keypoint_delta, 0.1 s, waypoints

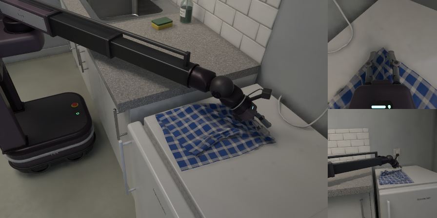R 339 575 565, 76 54 -35, -42 0 -91, 26. Camera 1473, 2 66 75, 100 -3 0

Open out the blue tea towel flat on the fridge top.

R500461500500501500500501500
